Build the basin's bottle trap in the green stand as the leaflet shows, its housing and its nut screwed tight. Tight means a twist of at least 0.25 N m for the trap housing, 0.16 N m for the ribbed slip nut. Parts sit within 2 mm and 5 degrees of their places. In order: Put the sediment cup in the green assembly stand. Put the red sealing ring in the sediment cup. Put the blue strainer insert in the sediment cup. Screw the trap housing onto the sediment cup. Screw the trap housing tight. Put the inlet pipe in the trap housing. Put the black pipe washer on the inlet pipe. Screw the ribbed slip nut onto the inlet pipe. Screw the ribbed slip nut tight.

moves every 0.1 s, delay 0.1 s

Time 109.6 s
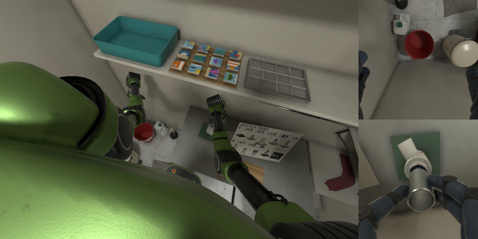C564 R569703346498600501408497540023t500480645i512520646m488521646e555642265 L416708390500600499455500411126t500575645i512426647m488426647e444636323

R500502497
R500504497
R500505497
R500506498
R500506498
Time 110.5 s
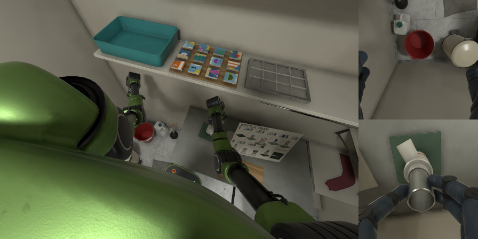C564 R569706345498600501408497540023t500480645i512520646m488521646e555642265 L416708390500600499455500411126t500575645i512426647m488426647e444636323

R500507498
R500506498
R501506498
R501506498
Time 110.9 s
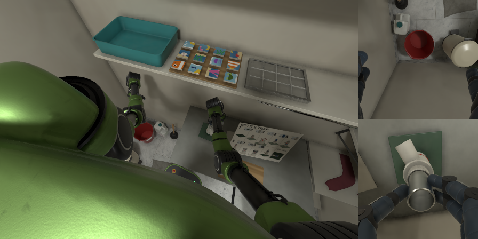C564 R569709345498600501408497540023t500480645i512520646m488521646e555642265 L416708390500600499455500411126t500575645i512426647m488426647e444636323

R501505498
hold
Rm500490497
Rt500511496i500491497m500489497
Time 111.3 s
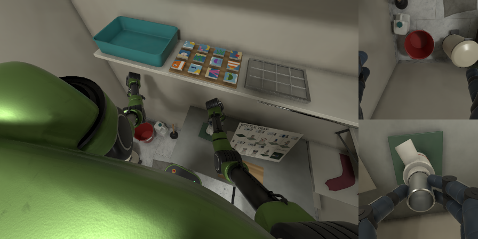C564 R569711345498600501408497540023t500480645i512520646m488521646e555642265 L416708390500600499455500411126t500575645i512426647m488426647e444636323

R501499499t500513495i500490496m500488496
R500499499t500514495m500487496
Ri500490497
hold
